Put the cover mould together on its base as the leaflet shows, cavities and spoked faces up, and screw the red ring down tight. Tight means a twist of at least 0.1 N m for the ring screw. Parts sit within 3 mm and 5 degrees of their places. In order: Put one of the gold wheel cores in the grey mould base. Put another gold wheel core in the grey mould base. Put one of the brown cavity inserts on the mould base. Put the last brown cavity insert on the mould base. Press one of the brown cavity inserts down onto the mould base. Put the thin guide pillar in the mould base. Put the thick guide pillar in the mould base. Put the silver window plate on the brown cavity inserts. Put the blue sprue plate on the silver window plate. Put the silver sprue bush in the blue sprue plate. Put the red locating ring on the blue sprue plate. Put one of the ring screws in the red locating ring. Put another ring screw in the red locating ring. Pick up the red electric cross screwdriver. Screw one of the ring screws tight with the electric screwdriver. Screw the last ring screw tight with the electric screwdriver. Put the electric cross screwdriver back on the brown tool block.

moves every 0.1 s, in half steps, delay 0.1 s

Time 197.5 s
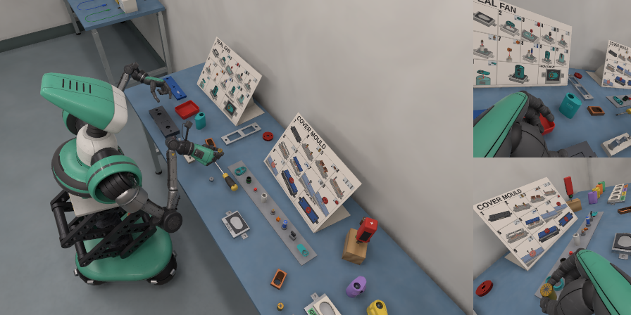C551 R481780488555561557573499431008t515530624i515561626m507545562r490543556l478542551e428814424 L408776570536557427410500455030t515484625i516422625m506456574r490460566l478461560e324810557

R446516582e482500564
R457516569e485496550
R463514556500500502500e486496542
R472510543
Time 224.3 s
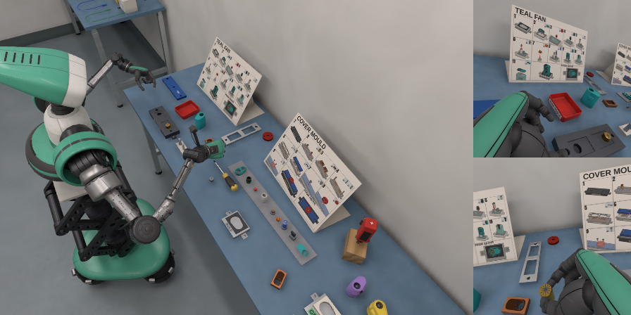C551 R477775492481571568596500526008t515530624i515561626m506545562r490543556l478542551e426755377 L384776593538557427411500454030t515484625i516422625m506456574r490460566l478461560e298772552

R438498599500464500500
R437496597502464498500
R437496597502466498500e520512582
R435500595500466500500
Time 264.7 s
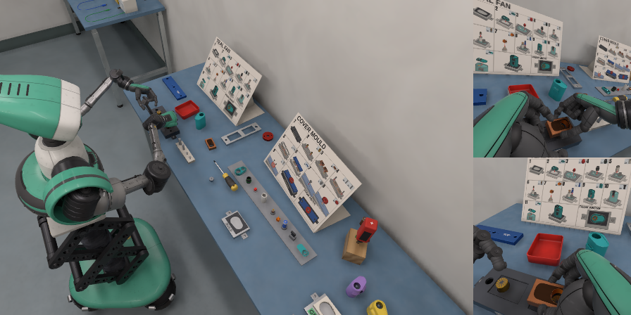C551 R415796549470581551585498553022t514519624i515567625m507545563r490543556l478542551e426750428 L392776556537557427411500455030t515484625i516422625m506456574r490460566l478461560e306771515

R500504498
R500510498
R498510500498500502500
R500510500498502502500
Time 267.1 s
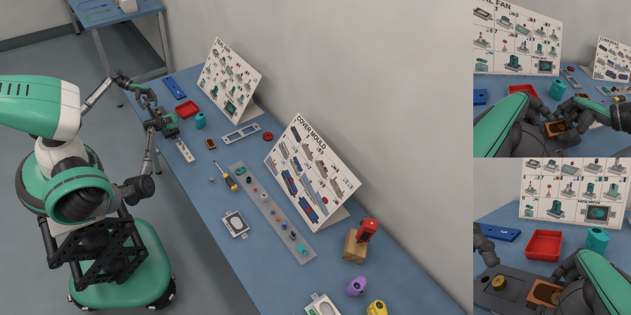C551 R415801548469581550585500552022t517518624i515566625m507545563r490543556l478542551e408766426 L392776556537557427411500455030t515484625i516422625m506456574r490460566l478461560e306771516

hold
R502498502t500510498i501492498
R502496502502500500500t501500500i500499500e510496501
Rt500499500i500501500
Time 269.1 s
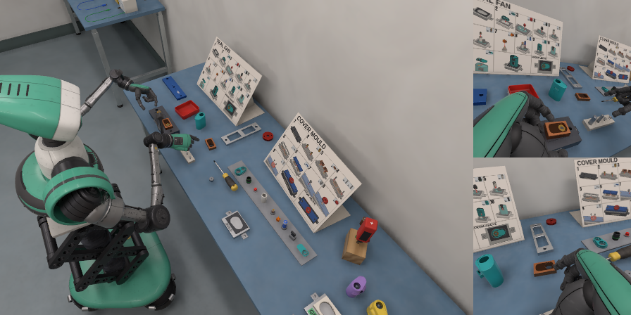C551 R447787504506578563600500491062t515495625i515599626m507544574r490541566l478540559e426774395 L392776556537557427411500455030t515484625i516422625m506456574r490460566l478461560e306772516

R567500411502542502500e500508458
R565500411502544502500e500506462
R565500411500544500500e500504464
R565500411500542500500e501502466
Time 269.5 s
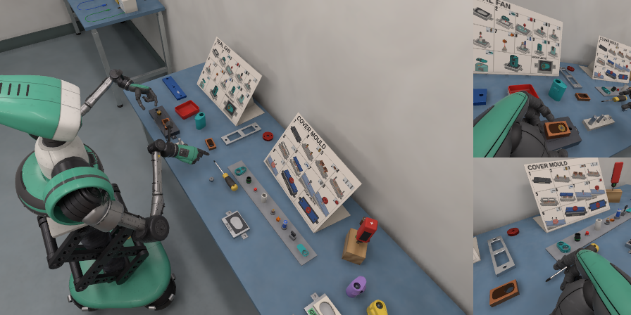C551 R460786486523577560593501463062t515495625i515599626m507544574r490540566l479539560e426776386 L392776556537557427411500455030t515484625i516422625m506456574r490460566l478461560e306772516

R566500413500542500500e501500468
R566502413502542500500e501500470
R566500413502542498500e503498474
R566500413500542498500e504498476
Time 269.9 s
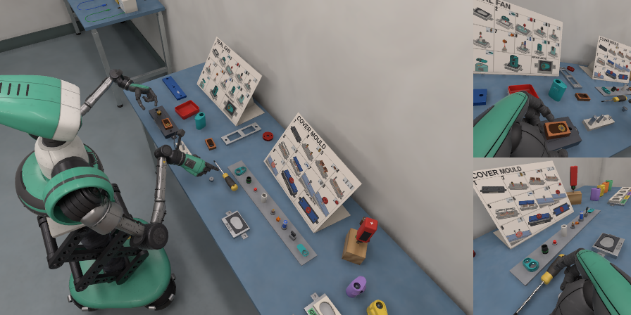C551 R474786468540576551579500438062t515495625i515599626m507544574r490540566l479539560e426776379 L392776556537557427411500455030t515484625i516422625m506456574r490460566l478461560e306771516

R566500415500542500500e504496480
R560500422502540500500e504496483
R555498426502536498500e505496485
R548498437500532498500e505496489
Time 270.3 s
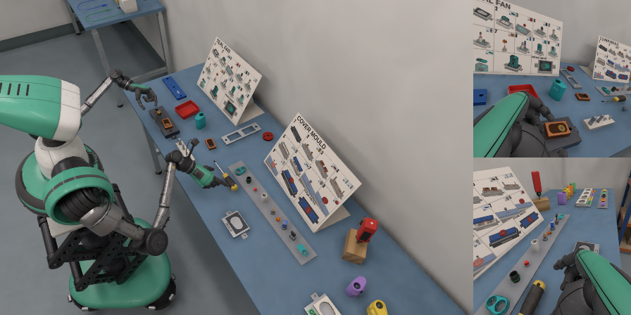C551 R487785450553575539558501419062t515495625i515599626m507544574r490540566l479539560e427775374 L392776556537557427411500455030t515484625i516422625m506456574r490460566l478461560e306771516

R541498448500526500500
R530500461500520500500
R521500472500514500500
R511500485
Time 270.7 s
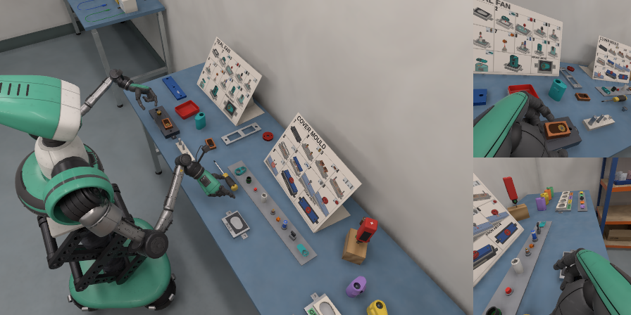C551 R496785437561574528541501409062t515495625i515599626m507544574r490540566l479539560e428774372 L392776556537557427411500455030t515484625i516422625m506456574r490460566l478461560e306771516

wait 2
R500498500
hold
B500502500
R500500500 B501508500
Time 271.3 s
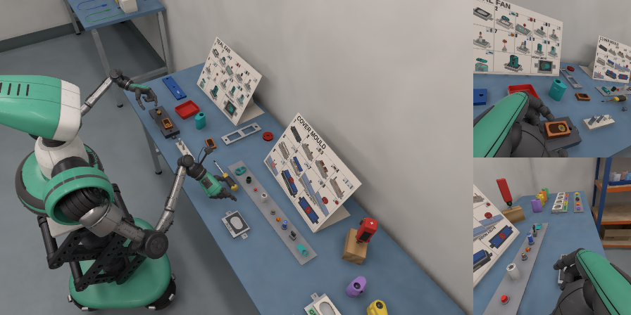C551 R497785436561574527539501408062t515495625i515599626m507544574r490540566l479539560e428774372 L392776556537557427411500455030t515484625i516422625m506456574r490460566l478461560e306771516

B503517500
B504527501
B505537501
B507545501
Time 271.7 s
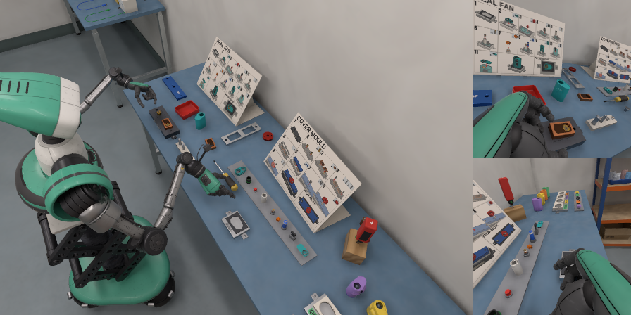C551 R495785441561574527540501408062t515495625i515599626m507544574r490540566l479539560e426774378 L390775561537558427411500455030t515484625i516422625m506456574r490460566l478461560e303771521

B508552501
B508557501
B509562501
B510565501
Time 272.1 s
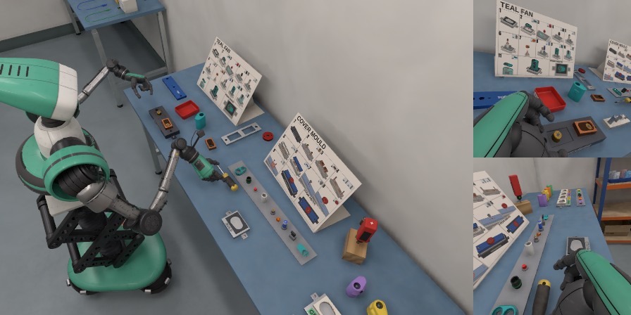C551 R486785461561574527540501408062t515495625i515599626m507544574r490540566l479539560e417774397 L382776580537558427411500454030t515484625i516422625m506456574r490460566l478461560e295771540

B510567501
B510566501
R500500500500502500500 B510565501
R500500498 B509562501
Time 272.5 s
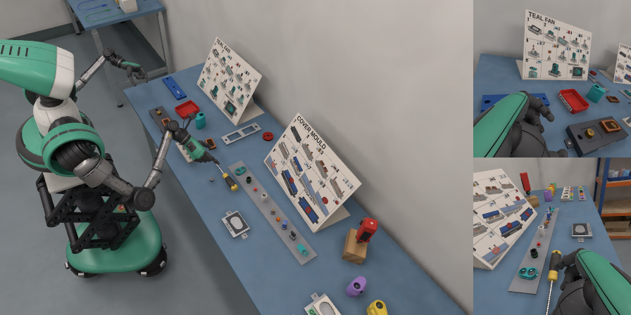C551 R475785486561574527540500408062t515495625i515599626m507544574r490540566l479539560e407774422 L370776605537557427411500454030t515484625i516422625m506456574r490460566l478461560e284771564

B508557501
B507551501
B507544501
B506536501
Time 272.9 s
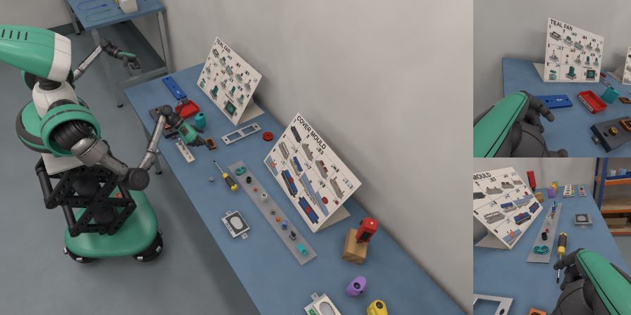C551 R465785510561574527539500408062t515495625i515599626m507544574r490540566l479539560e396774448 L359776629538557427411500454030t515484625i516422625m506456574r490460566l478461560e272771590

B504527501
B502518500
hold
hold
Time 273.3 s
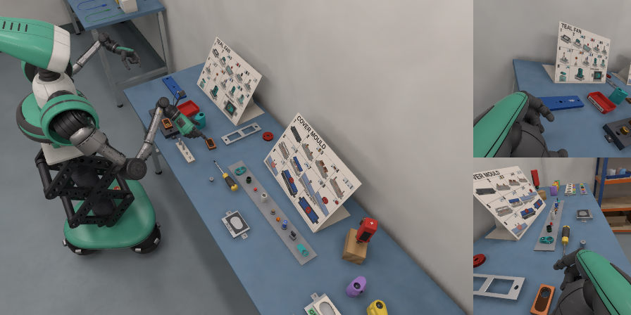C551 R461785520561574527540500408062t515495625i515599626m507544574r490540566l479539560e393774455 L355776639538557427411500454030t515484625i516422625m506456574r490460566l478461560e269771597

hold
hold
hold
hold
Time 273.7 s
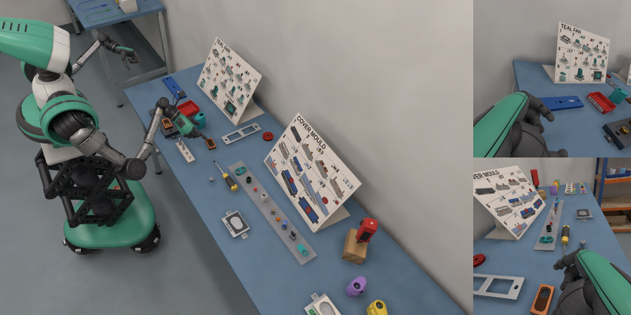C551 R461785519561574527540501408062t515495625i515599626m507544574r490540566l479539560e393774455 L355776638538558427411500454030t515484625i516422625m506456574r490460566l478461560e269771597

hold
hold
R502512498
R502522498
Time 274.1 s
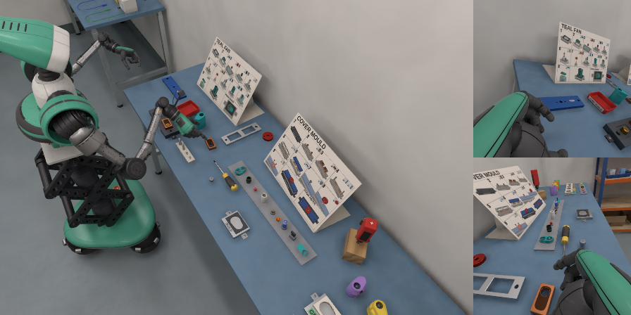C551 R461785519561574527540501408062t515495625i515599626m507544574r490540566l479539560e392774455 L355776638538557427411500454030t515484625i516422625m506456574r490460566l478461560e269771597

R502532496
R502534496
R502532496
R502526496
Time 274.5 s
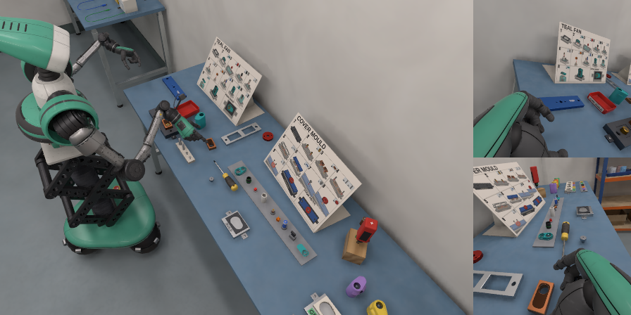C551 R461791519561574527540500408062t515495625i515599626m507544574r490540566l479539560e391776454 L355776638538557427411500454030t515484625i516422625m506456574r490460566l478461560e269771597

R500514498
hold
hold
hold
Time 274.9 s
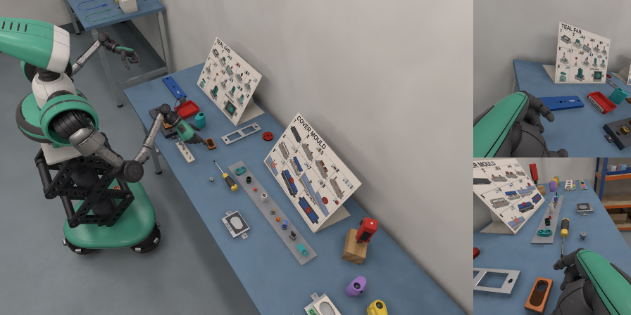C551 R461794518561574527540500408062t515495625i515599626m507544574r490540566l479539560e390776453 L355776638538557427411500454030t515484625i516422625m506456574r490460566l478461560e269771597

hold
hold
R500500502
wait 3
R508512497
R516524494
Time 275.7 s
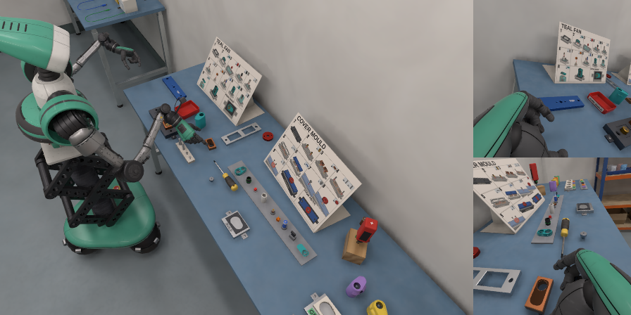C551 R462795518561574527540500408062t515495625i515599626m507544574r490540566l479539560e390776454 L355776638538557427411500454030t515484625i516422625m506456574r490460566l478461560e269771597

R523536492
R527538491498500500500e504498496
R526536495e506496499
R522530500t500502500i500499500
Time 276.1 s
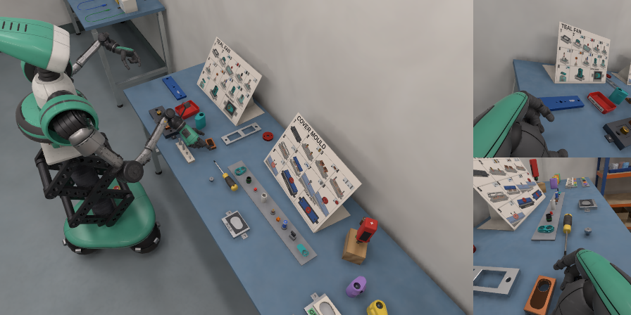C551 R466802517561575526540500408062t515495625i515599626m507544574r490540566l479539560e389776453 L355776638538557427411500454030t515484625i516422625m506456574r490460566l478461560e269771597

R515522505t500504500i500496500
R511514505t500504500
Rt500504500i500497500
Rt500504500i500497500
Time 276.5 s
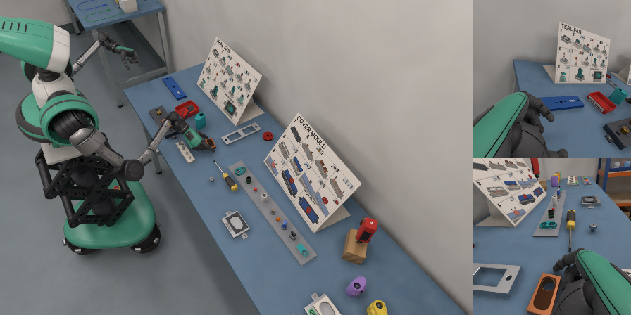C551 R469806517561575526540500408056t515499625i515595626m507544574r490540566l479539560e390776454 L355776638538557427411500454030t515484625i516422625m506456574r490460566l478461560e269771597

R500500500t500504500i500497500
Rt500503500i500497500
Rt500503500i500497500
Rt500503500i500497500
Rt500503500
Rt500503500i500497500
Rt500499500
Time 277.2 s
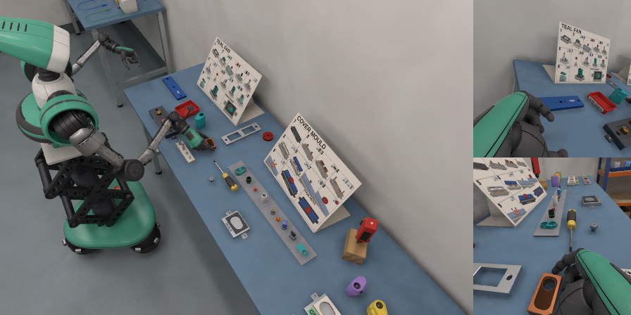C551 R469806517561575526540500408046t515504625i515586626m507544574r490540566l479539560e390776455 L355776638538557427411500454030t515484625i516422625m506456574r490460566l478461560e269771597

Rt500498500i500497500
Ri500497500
hold
Rt500499500i500497500
Ri500497500
Rt500499500i500497500
Rt500502500i500499500
Rt500508500i500493499m500500499r500500499l500500499
Rt500515500i501487499m500500497r500500497l500500497
Rt501517499i502484498l501500497
Rm500500497r500500497
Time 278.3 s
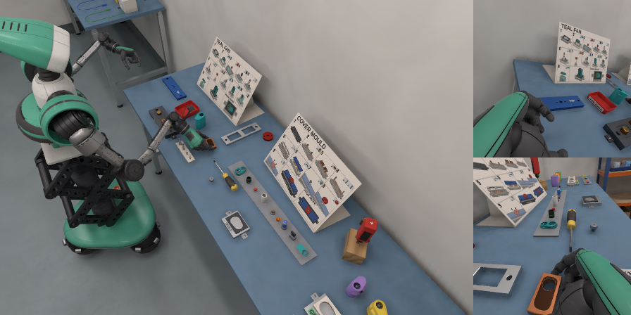C551 R469806517561575526540500408042t515506625i515582625m507544571r490540563l479539557e390776455 L355776638538557427411500454030t515484625i516422625m506456574r490460566l478461560e269771597

R498486500t501518499i502481498m500500497r500500497l501501497
R498468500500498498500m500500497
R492446503500490498500m500500497r500500497l500500498
R484430506500478498500m500500497r500500497l500500498
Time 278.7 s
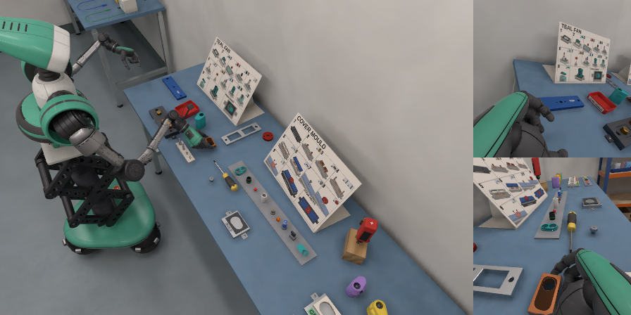C551 R469803518561574527541499409041t514506625i516582626m507544568r490540561l479540555e390776454 L355776638538557427411500454030t515484625i516422625m506456574r490460566l478461560e269771597

R477422510500468500500e514482458
R475420513500464500500t503518499m500500497r500501498l500501498e518478456
R473420515500462500500e518478458
R474422517500460498500e514478460
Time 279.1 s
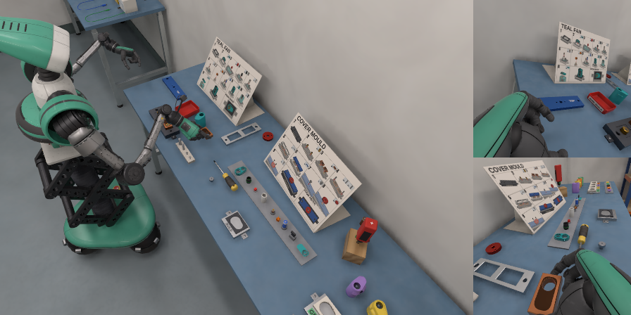C551 R464787521554575539559500420041t514506625i516582626m507544565r491541558l479540552e393773447 L355776638538557427411500454030t515484625i516422625m506456574r490460566l478461560e269771597

R474428517500460498500m500501498r499501499l500501499e512476463
R474436517500460498500e512476463
R473448515500460500500
R476454517500458500500r500501499
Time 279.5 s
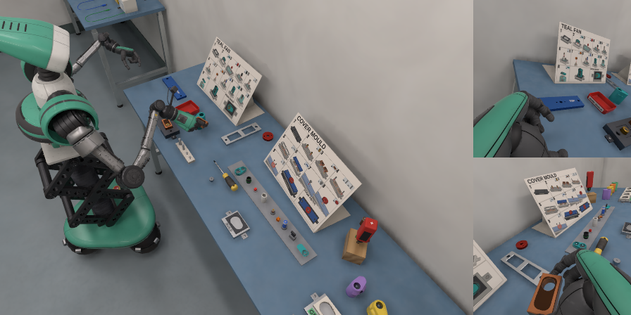C551 R459774525541574553579499439042t515506625i516582626m507545562r490542557l478541551e395768440 L355776638538557427411500454030t515484625i516422625m506456574r490460566l478461560e269771597

R476462517500460500500
R476468517500460500500
R474474517500460500500
R476478519500460500500e505474467
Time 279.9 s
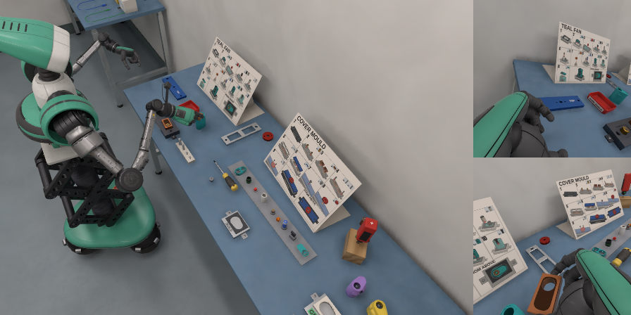C551 R453766530522575563594499467042t515506625i516582626m507545562r490542556l478541551e397763432 L355776638538557427411500454030t515484625i516422625m506456574r490460566l478461560e269771597

R476486519500460500500e505474469
R478488518500460498500e505474471
R476494519500460500500
R476494521502460500500
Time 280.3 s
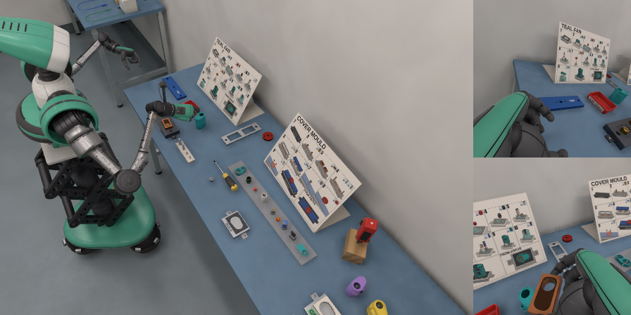C551 R448764534507575566600499491042t515506625i516582626m507545562r490542556l478541551e398759428 L355776638538557427411500454030t515484625i516422625m506456574r490460566l478461560e269771597

R476498521502460500500
R476498519500460500500
R476498519500460500500
R476498521500460500500
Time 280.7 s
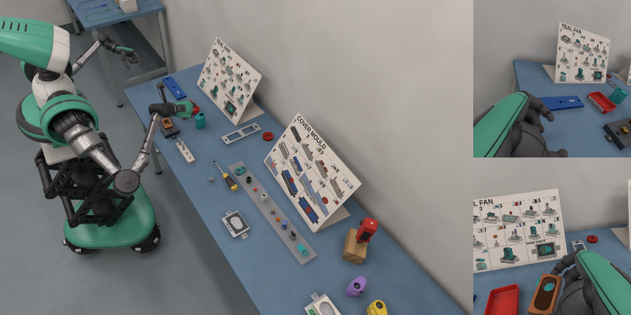C551 R442764538488575565598499519042t515506625i516582626m507545562r490542556l478541551e399756425 L355776638538557427411500454030t515484625i516422625m506456574r490460566l478461560e269771597

R476500522500460500500
R476498522500460500500
R476498521500460500500
R476498521500460500500t503518499i500482498
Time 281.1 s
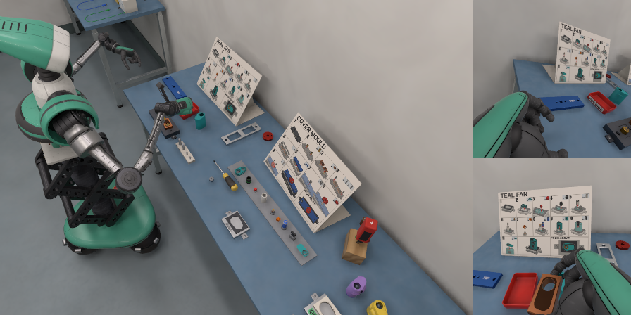C551 R437764542470575559589499545042t515506625i516582626m507545562r490542556l478541551e401753425 L355776638538557427411500454030t515484625i516422625m506456574r490460566l478461560e269771597

R476498522500460500500
R474498523500458498500
R474498523500458498500
R474498523500460500500
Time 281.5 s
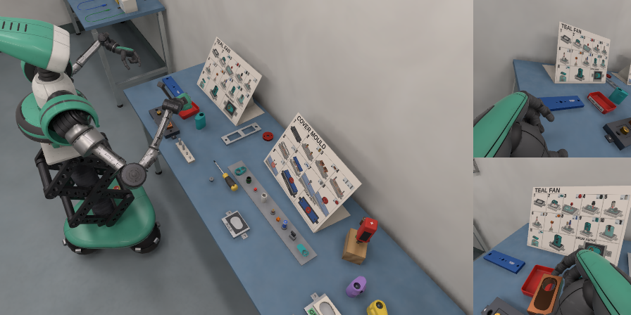C551 R431764547455575548573499569042t516506625i513582626m507545562r490542556l478541551e404754431 L355776638538557427411500454030t515484625i516422625m506456574r490460566l478461560e269771597

R474498523500460500500
R474498523500460500500
R474500525500460500500
R474502525500462498500
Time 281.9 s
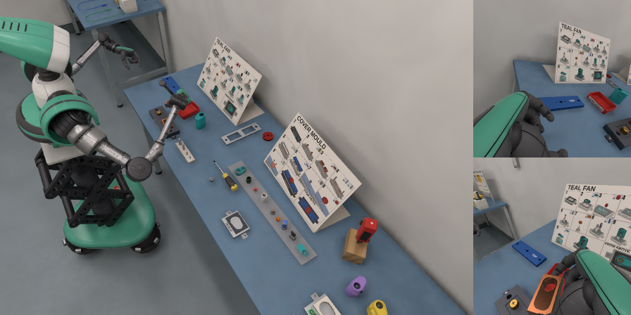C551 R425764552442575532548500588042t516506625i513582626m507545562r490542556l478541551e408755443 L355776638538557427411500454030t515484625i516422625m506456574r490460566l478461560e269771597

R474506525498462498500t500518499i503482498
R474508523498460500500
R474512523500460500500
R474516525500460500500
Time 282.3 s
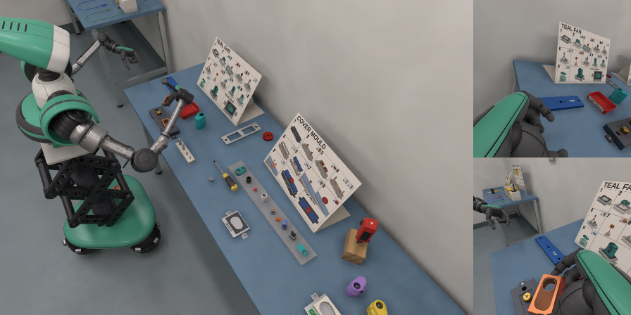C551 R420766555436575516525500597042t515506625i514582626m507545562r490542556l478541551e410756452 L355776638538557427411500454030t515484625i516422625m506456574r490460566l478461560e269771597

R472522525500460498500
R472524525500460498500
R472530525500462498500
R472536525498462500500
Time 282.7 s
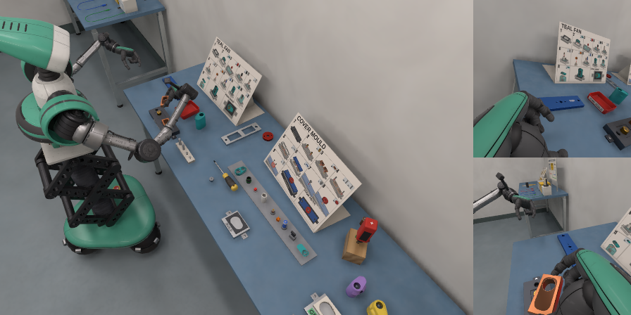C551 R415771560434575498497500600042t515506625i515582626m507545562r490542556l478541551e411755464 L355776638538557427411500454030t515484625i516422625m506456574r490460566l478461560e269771597

R472542525498460500500
R472546525500460500500
R472548525500462498500
R476544522500466498500
